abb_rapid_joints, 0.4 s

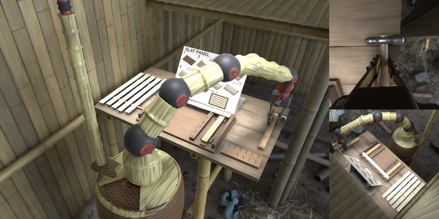R joints 30 41 27 49 0 64 -31, 691 -380 802, -1 1 -100, 1 -100 -1, 22. Torso joints 80. Base. Camera -522 -485 1713, 66 44 -61, 54 -84 -2
MoveAbsJ [30.1,40.8,26.5,48.5,0.4,64.3,-30.7], vmax, fine, tool0;
g_MoveTo 21.9;
Set_torso [79.8];
Set_base [0.0,0.0,0.0];

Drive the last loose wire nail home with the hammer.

MoveAbsJ [29.8,40.8,26.5,48.6,-0.1,64.2,-30.2], vmax, fine, tool0;
g_MoveTo 42.0;
Set_base [0.1,0.0,0.0];
